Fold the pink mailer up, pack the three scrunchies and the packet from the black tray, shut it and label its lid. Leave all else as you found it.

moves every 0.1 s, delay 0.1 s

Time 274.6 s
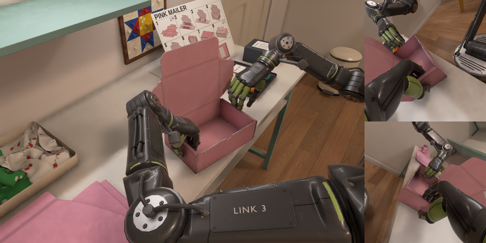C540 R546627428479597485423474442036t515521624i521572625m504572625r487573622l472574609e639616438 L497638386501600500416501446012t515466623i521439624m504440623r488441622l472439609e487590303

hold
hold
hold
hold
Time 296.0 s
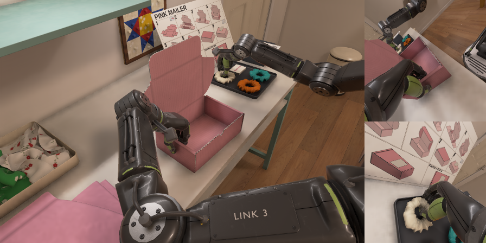C540 R539642509496599515477485596025t516531622i521573625m504570624r487568621l473570609e613610439 L491634387504600504427506432013t516467625i520439626m504440625r488440622l473441609e486588299

Rt500502500i500493499r500498500l500498500 Lt499505500i501495500m500494500r500494500l500493500
Rt500503500i500492499m500498500r500498500l500498500
Rm500497499r500497500l500498500
Rt500504499i500495499l500497500 Ll500499500
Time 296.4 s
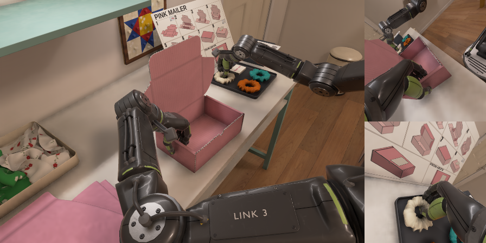C540 R539643508496599514477486596018t516534622i521566625m504568625r487565621l473567609e613610439 L491634387504600504427506432023t515472625i521434626m504434625r488434622l472432609e486588299

Rm500497500r500497500
Rt500502500l500498500
Rt499500500i499498500
Rt500502500i499497500m500498500l500499500 Lt500504500i500496500m500496500r500496500l500496500
Rt500504499i500496500m500498500r500499500l500498500
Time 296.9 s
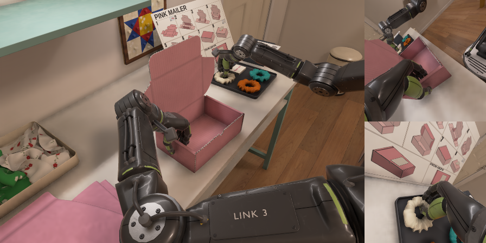C540 R539643508497599514477486596015t516535623i521564624m504565625r487562621l472564609e613610439 L491634387504600504427506432024t515472625i521434626m504434625r488433622l473431609e486588299

Rt500505499m500497500
Rt500505499i500495499r500498500l500498500
Rt500505499m500497499
Ri500495499r500498500l500498500
Rm500497499r500498500
Rt500503499m500498500
Rt500502499i500497499l500499500
Rt500501500
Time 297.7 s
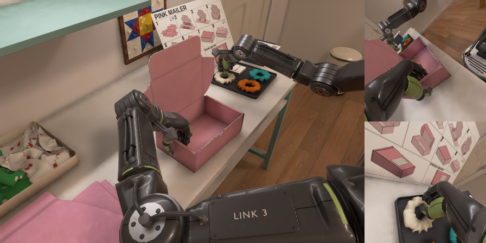C540 R539643508497599514477486596010t516537623i521561625m504562625r487558621l472560609e613610439 L491634387504600504427506432031t515476625i521430626m504430625r488430622l473428609e486588299

Rt500500501i500498500r500499500
Rt500499501i500499500m500499500
Rl500499500
Rr500499500
Rt499500500
hold
Rt500499500
Ri500499500
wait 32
Rt500502500 L501498499
Rt500507498i499496499m500498499 L502491499
Rt501511497i499494498m500497499 L503483498500499501500t500501500i500499500m500499500r500499500l500499500
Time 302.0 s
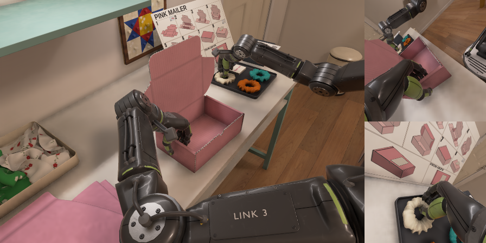C540 R539643508497599513477486596015t515533624i521563625m504562625r487557621l472559609e613610439 L491634387504600504427506432031t515476625i521430626m504430625r487430622l473428609e486588299

Rt501511497i499493498 L503477498500498501500
L502473497499497500500t500503500i500497500m500497500r500497500l500497500
L500474495498494498500
Rt500506498m500497500r500499500l500499500 L496478492497491497500t501504500i500496500m500496500r500496500l500496500
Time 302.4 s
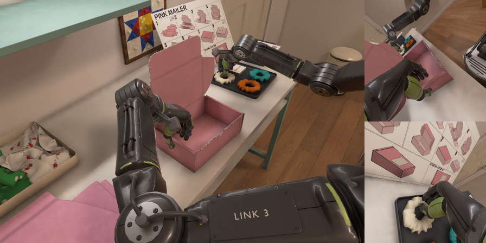C540 R539643508497599513477486596007t516539623i520560625m504561625r487557621l472559609e613610439 L492625386503600503429505430034t514477625i521429626m504428625r487428622l473426609e485585297

L489481483495488496500t501504500r500497500l500497500
L484483475494486495500t500504500i500496500m500497500r500496500l500496500
Rt500507498i500494499m501497499r500499500 L482485472493485494500t500504500i500496500m500496500r500496500l500496500e499487478
Rl500499500 L482488474493485494500t500504500i500496500r500496500l500496500
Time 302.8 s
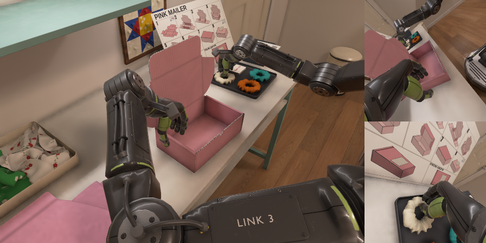C540 R539643508497599513477486596006t516539623i520560625m504560625r487556621l472558609e613610439 L488617379509600498442503419043t515482625i521424626m504424626r487424622l473422609e484581291

L484491481495485494500t500505500i500496500m500495500r500496500l500496500
Ri500494498m500497499r500499500l500499500 L485494488497484493500i500496500r500496500l500496500
Rt500506498 L486496492498484492500t500505500i500495500m500495500r500495500l500497500
Rt500505498i500495498r500499500 L487497493499484492500t500505500i500496500m500496500r500495500l500496500
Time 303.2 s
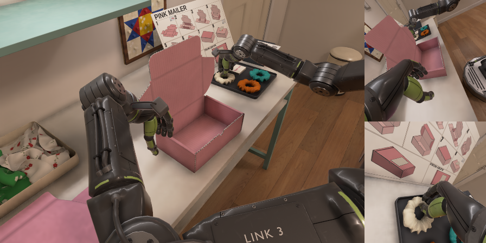C540 R539643508497599514477486596005t516539623i521560625m504559625r487555621l472557609e613610439 L480613371520598494463502407053t515487625i521419626m504419626r487419622l473416609e485577283

Rt500504499 L488497493499484492500t500505500i500496500m500495500r500496500l500496500
Rt500504499i500496499m500498499 L488497493499484492500t500506500i500495500m500494500r500495500l500495499
L488497494499485492500
L488497495499485492500t500505500i500494500m500495500r500495500l500496499
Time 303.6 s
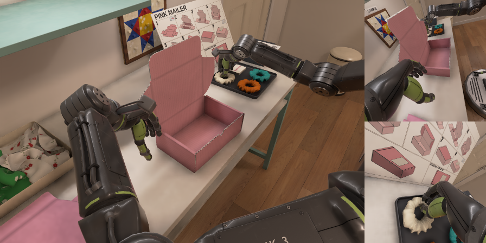C540 R539643508497599514477486596006t515538623i521559625m504559625r487555622l472557609e613610439 L475612368533594498486503401065t515493625i521414626m504413626r487413622l473411609e486578278

L490498497499484492500l500498500
Rt500504499l501499500 L490498498499484492500t500505500i500495500m501495500r500495500l500496499
L492499499500484492500l500497499
L493499500500484492500t500505500i499496500m500496500r500495499l500495498
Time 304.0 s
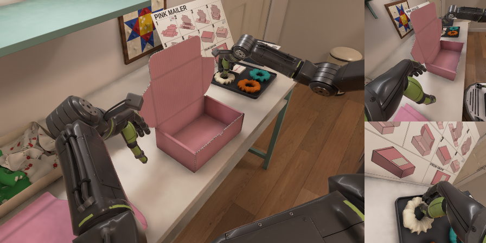C540 R539643508497599514477486596007t515538624i521560625m504559625r487555622l472556609e613610439 L470611367544590506510501401076t515498625i522407626m504408626r487408622l473407608e486578275

Rt500504499i500497499m500499500 L494499500502484493500
Rt500503499 L494499501504485494500t500504500i500496500m500496500r500496500l500497499e503498488
Rr500499500 L495500501504484494500
L496500502504484494500t500503500i500497500m500496500r500496500l499497498
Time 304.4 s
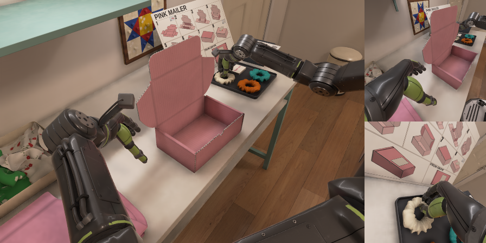C540 R539643508497599514477486596007t515537624i521560625m504559625r487555622l473556609e613610439 L467611368551584520533502406086t515504625i521402626m504403626r487402621l473402606e488578270

L496500503504484494500
L497500504504484494500t500503499i500497499m500496499r500496500l499495498
L498501505504484494500
L498501505504484494500t501504499i500496499m500496500r500496500l500495497
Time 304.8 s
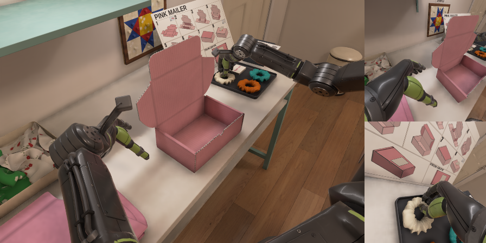C540 R539643508497599514477486596008t515537624i521560625m504559625r487554622l473556609e613610439 L465611370552577537555503417093t515507625i521399626m504399625r487398622l472401605e490578265

L498501506504483494500
L500500508504484494500t500503499i500494498m500497500r500498500l500498499
L501499507504487495500
L501499505503491497500m500499500
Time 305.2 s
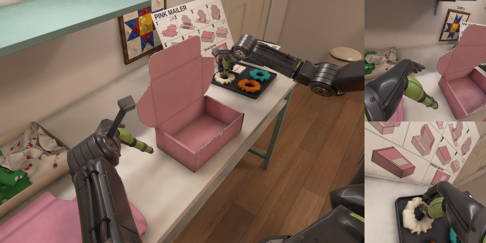C540 R539643508497599514477486596008t515537624i521560625m504559625r487554622l473556609e613610439 L464612373547570553574501433096t515511623i521397625m504395625r487394622l472396602e491577262

L501499503502495498500
hold
hold
hold
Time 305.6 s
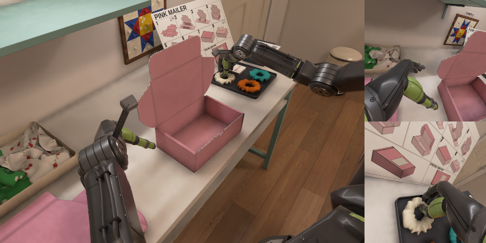C540 R539643508497599514477486596008t515537624i521560625m504559625r487554622l473556609e613610439 L464612375545566560580500440096t515512623i521396625m504394625r487394622l472396602e492577261

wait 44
R502493499
R502487498
R502480498
R503475497
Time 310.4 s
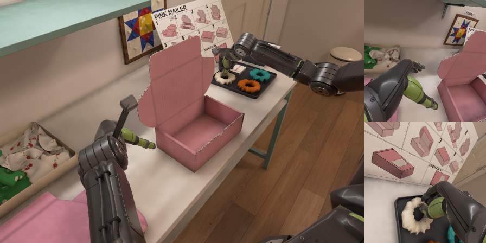C540 R540640508497599513477486596008t515536624i521560625m504559625r487554622l473556609e613610439 L464612375545566560580500440096t515512623i521396625m504394625r487394622l472396602e492577261

R503473494500498500500
R504475490500495500500
R508474479500493500500
R512474468500492500500e520503503
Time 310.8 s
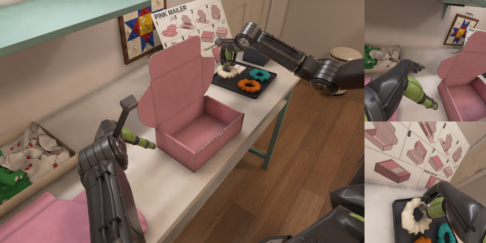C540 R540631506496599514475486596008t515536624i521559625m504559625r487554622l473556609e615608441 L464612375545566560580500440096t515512623i521396625m504394625r487394622l472396602e492577261

R512475460500492500500
R510478455499492500500
R508480452499492500500
R507482451499492500500
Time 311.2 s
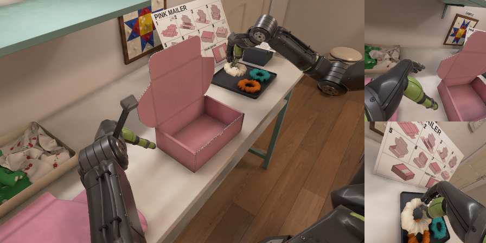C540 R545620489494599514462485591008t515536624i521559625m504559625r487554622l473556609e623611441 L464612375545566560580500440096t515512623i521396625m504394625r487394622l472396602e492577261

R502487453499491499500
R495492455499491499500
R490496457500491500500
R487498459500492500500e489504495
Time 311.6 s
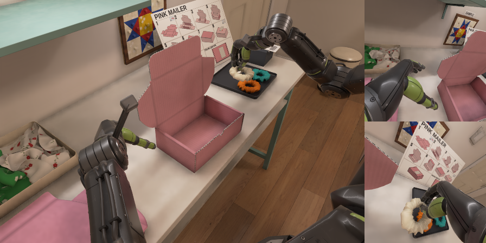C540 R545614469493599513451486586008t515536624i521559625m504559625r487554622l473556609e623613439 L464612375545566560580500440096t515512623i521396625m504394625r487394622l472396602e492577261

R485499459500491500500
R484499459500491501500
R483500459500491501500
R482500459500492500500
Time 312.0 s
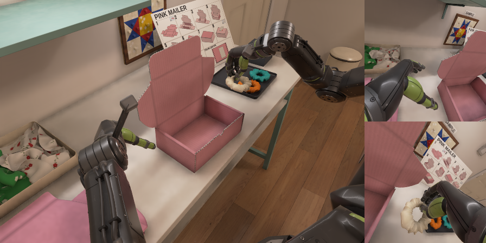C540 R538614451491599512440485579008t515536624i521559625m504559625r487554622l473556609e618615436 L464612375545566560580500440096t515512623i521396625m504394625r487394622l472396602e491577261

R480499461500494500500
R477499463500496501500
R473499464500496501500
R469499466500496501500e468494487
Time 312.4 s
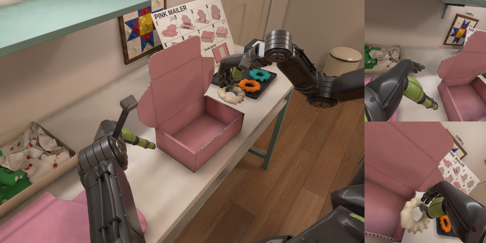C540 R530614436490599512434484573008t515536624i521559625m504559625r487554622l473556609e607617431 L464612375545566560580500440096t515512623i521396625m504394625r487394622l472396602e492577261

R466500467500497501500e469485495
R466501469500497501500e472477502
R468501471500497501500e473475502
R471501474500497501500e475481495
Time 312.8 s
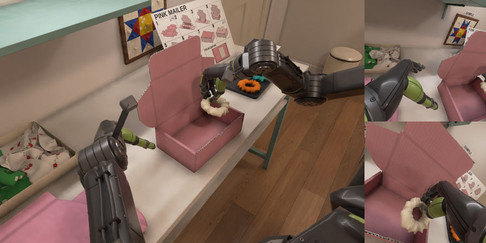C540 R514614419488599512430483569008t515536624i521559625m504559625r487554622l473556609e594611428 L464612375545566560580500440096t515512623i521396625m504394625r487394622l472396602e491577261

R474505476
R478510478
R484512483
R489511489
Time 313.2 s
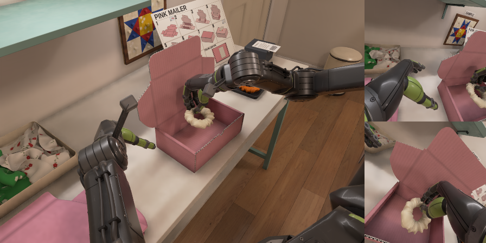C540 R503616410488599512428483567008t515536624i521559625m504559625r487554622l473556609e585607424 L464612375545566560580500440096t515512623i521396625m504394625r487394622l472396602e491577261

R495507495
hold
hold
hold
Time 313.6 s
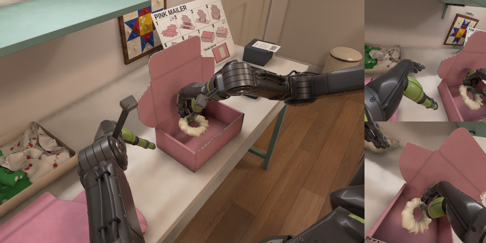C540 R498621406487598512428483567008t515536624i521559625m504559625r487554622l473556609e583608421 L464612375545566560580500440096t515512623i521396625m504394625r487394622l472396602e491577261

hold
hold
hold
R502499501
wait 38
R502506500
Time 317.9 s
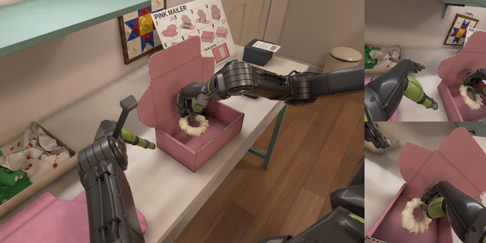C540 R499621406487598512428483567008t515536624i521559625m504559625r487554622l473556609e583608421 L464612375545566560580500440096t515512623i521396625m504394625r487394622l472396602e491577261

R501514500
R501523500
R502527501
R502530501e509509499
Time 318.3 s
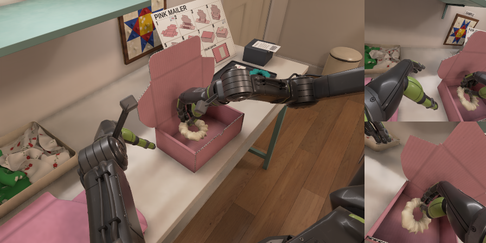C540 R498627406487598512428483567008t515536624i521559625m504559625r487554622l473556609e585611420 L464612375545566560580500440096t515512623i521396625m504394625r487394622l472396602e491577261

R501528501
R501524500
R501519500500500500500
R501510500t500499500i500501500m500502500r500504500l499504500
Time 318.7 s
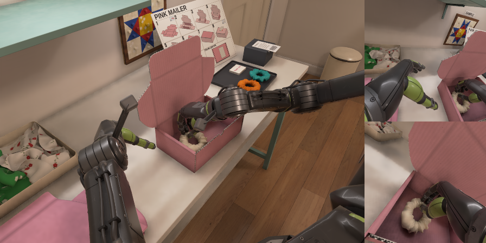C540 R499639406487599512428483567008t515536624i521559625m504559625r487554622l473556609e589615419 L464612375545566560580500440096t515512623i521396625m504394625r487394622l472396602e491577261

Rt500492500i500506500m500507500r501508500l500507500
R502499500t500488500i500510500m500510500r501512500l499514500
Rt500489500i500509500m500509500l500512500
Rm500505500r500509500l500509500
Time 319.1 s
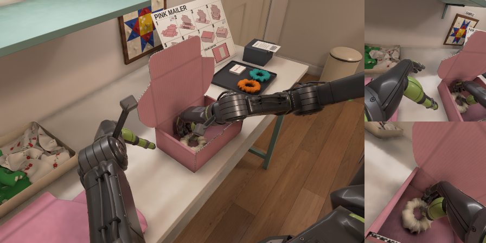C540 R499642406487598512428483567021t515529624i521565625m504566625r488561621l472563609e590616419 L464612375545566560580500440096t515512623i521396625m504394625r487394622l472396602e491577261

Rt500497500
Rl500502500
Rr500502500
Ri500499500
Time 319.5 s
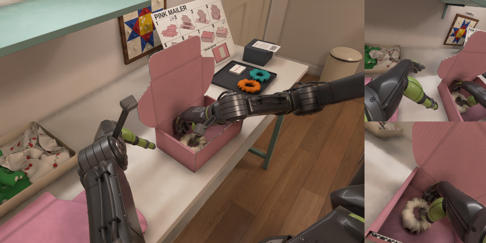C540 R499642406487599512428483567033t515523624i521571625m504571625r488571622l472572609e590616419 L464612375545566560580500440096t515512623i521396625m504394625r487394622l472396602e491577261

hold
Rt500501500
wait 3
R502490500
R502479501t500499500i500501500l500501500
R502468500
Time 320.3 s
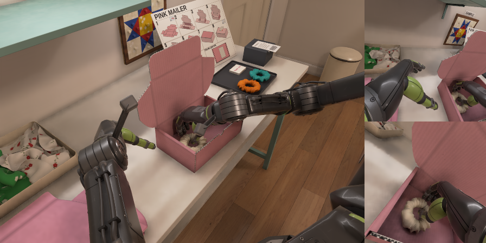C540 R499642406487599512428483567032t515524624i521570625m504571625r488571622l472572609e590615419 L464612375545566560580500440096t515512623i521396625m504394625r487394622l472396602e491577261

R503463499m500501500r500501500e489486505
R505465499
R506472500t500499500i500501500m500501500l500501500
R508481501
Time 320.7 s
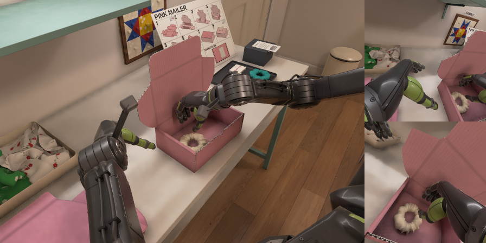C540 R500627406487598512428483567033t515523624i521571625m504571625r488572622l472573609e586611421 L464612375545566560580500440096t515512623i521396625m504394625r487394622l472396602e491577261

R512488505500501499500t500498500i500502500m500501500r500501500l500502500
R521492513500502499500m500501500
R529495521499502500500t500498500m500502500r500502500
R535496529499502500500e528503523
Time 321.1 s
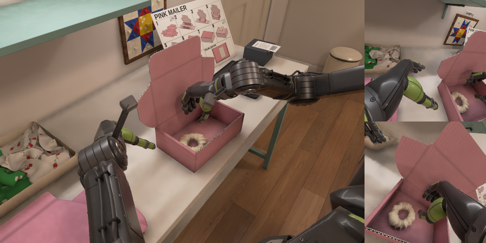C540 R505621408488599512429483568036t515521624i521573625m504572625r488573622l472575609e588609424 L464612375545566560580500440096t515512623i521396625m504394625r487394622l472396602e491577261

R538495535499503499500i500501500m500502500r500502500l500502500
R538495537t500499500m500501500
R538496538499502499500t500498500i500502500m500501500
R536497540499502499500r500501500
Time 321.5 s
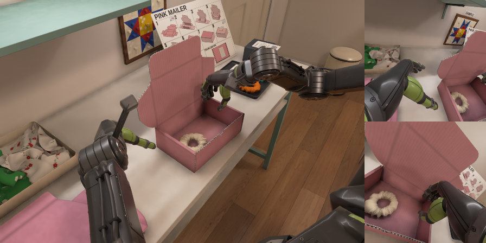C540 R520619422489599511431484571039t515520624i521574625m504574625r488575622l472577609e602611434 L464612375545566560580500440096t515512623i521396625m504394625r487394622l472396602e491577261

R532498540500502499500e539494519
R529498540500503499500
R526499539500503499500
R523500538500503500500
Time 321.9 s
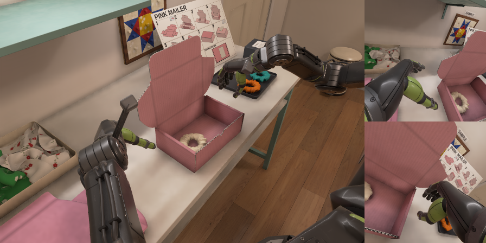C540 R535618440490599510433486573042t515518624i521575626m504575625r488576622l472577609e619609442 L464612375545566560580500440096t515512623i521396625m504394625r487394622l472396602e492577261

R521502538500503500500
R521503539500503500500
R521504539500503500500e529490506
R519505539500504501500
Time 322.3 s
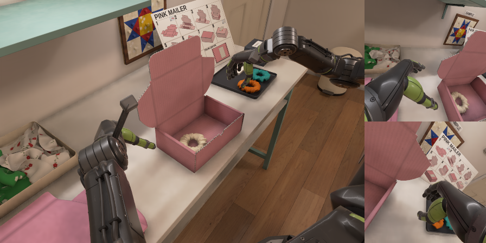C540 R543619454491599511436486576042t515518624i521575626m504575625r488576622l472577609e633607445 L464612375545566560580500440096t515512623i521396625m504394625r487394622l472396602e492577261

R517506539
R516509540500503500500
R516512540501503500500
R516516537501503500500
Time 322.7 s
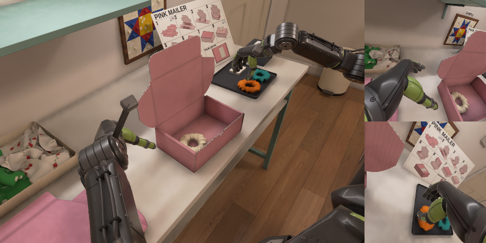C540 R551623473492599511440486579042t515518624i521575626m504575625r488576622l472577609e643603447 L464612375545566560580500440096t515512623i521396625m504394625r487394622l472396602e492577261

R515517534500503500500
R512518528500503500500
R510518521501503500500
R506518511
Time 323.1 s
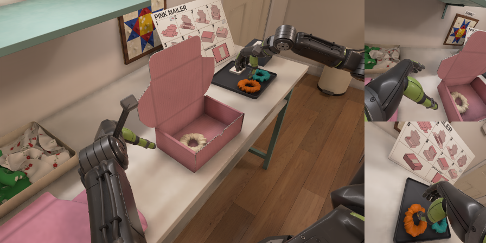C540 R557629487492599511443487581042t515518624i521575626m504575625r488576622l472577609e648603446 L464612375545566560580500440096t515512623i521396625m504394625r487394622l472396602e491577261

R502517504500501501500
R500517500
R501516499
R501514499
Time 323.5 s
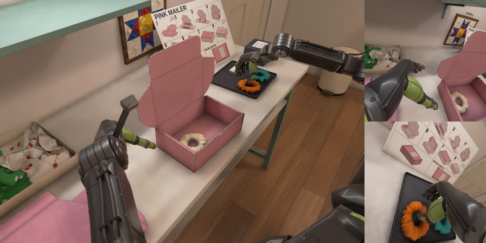C540 R558638491492599511445486582042t515518624i521575626m504575625r488576622l472577609e649605444 L464612375545566560580500440096t515512623i521396625m504394625r487394622l472396602e491577261

R501510500
R500505499e500499501
R501502499
hold
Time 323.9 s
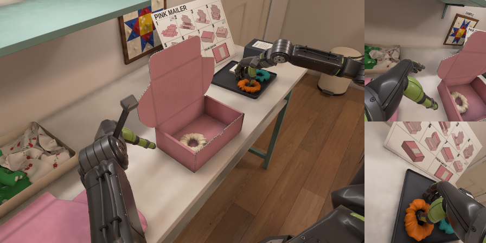C540 R559643492492599511445486582042t515518624i521575626m504575625r488576622l472577609e649606444 L464612375545566560580500440096t515512623i521396625m504394625r487394622l472396602e491577261

Rt501505501i500494500m500494500r500494500l501494500
Rt501511501i500488500m500488500r500488500l501488500
Rt501512500i500487500m500488500r500488500l500488500
Rt500513500i500488500m500488500r500488500l500489500
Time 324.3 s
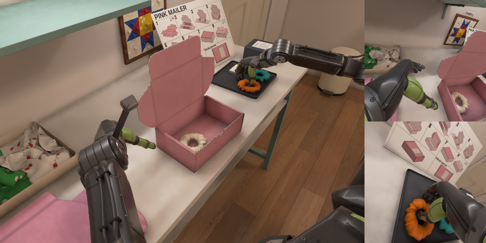C540 R559643491492599511445486582033t515521625i521569626m504569626r488570622l473571609e650606444 L464612375545566560580500440096t515512623i521396625m504394625r487394622l472396602e491577261

Ri499494500m500494500r500495500l500495500
Rt500505499i499495499m500496499r500496500l500496500
Rt500503499r500496500l500496500
Rt501508498i500494498m500497499r500492500l500493500
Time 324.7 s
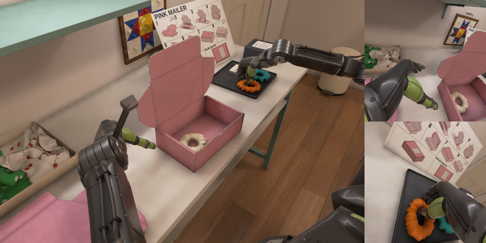C540 R559643491492599511445486582015t515530625i521561626m504559626r488560622l472561609e650606444 L464612375545566560580500440096t515512623i521396625m504394625r487394622l472396602e491577261

Rt501512497i500492498m500496499
Rt501514496i500492498
hold
Rm501497499l500499500
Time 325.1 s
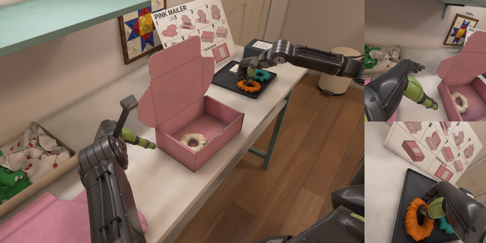C540 R559643491492599511445486582009t516534624i521558625m504557625r488553622l472555610e650606444 L464612375545566560580500440096t515512623i521396625m504394625r487394622l472396602e491577261

Ri499493498
hold
Rm500497499
Rt500508498r500499500
Ri500494498
Rt500507498l500499500
Rr500498499
Rt500505498i500495498
Rt500504499m500498499
hold
Rt500506499
Rt500507498
hold
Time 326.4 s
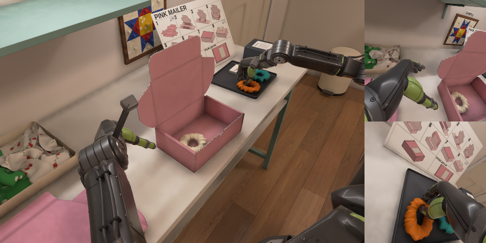C540 R559643491492599511445486582007t516535624i521557625m504556625r487551621l472552609e650606444 L464612375545566560580500440096t515512623i521396625m504394625r487394622l472396602e491577261

Rt500506499
hold
hold
Rt500505499i500495499
Rt500504499i500496499m500498500r500499500
Rt500503499l500499500
hold
Rt499502499r500499500
hold
Ri499496499
hold
Rt499502500
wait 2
R501495499i500497499
R501488499
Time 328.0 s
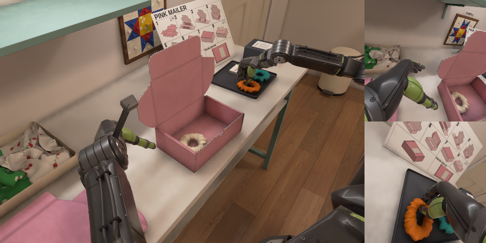C540 R559643491492599511445486582008t516533625i521558626m504556626r487550622l472551609e650606444 L464612375545566560580500440096t515512623i521396625m504394625r487394622l472396602e491577261

R500479498
R499473496t500504499i500497499
R497470491500499500500
R493469484500497500500
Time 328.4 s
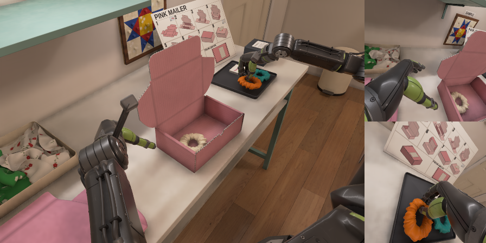C540 R558636491492599511445486582010t515532625i521557626m504556626r487550622l472551609e649603445 L464612375545566560580500440096t515512623i521396625m504394625r487394622l472396602e491577261

R488469473500496500500
R483469463500495500500
R480472458500495500500
R478476455500495500500
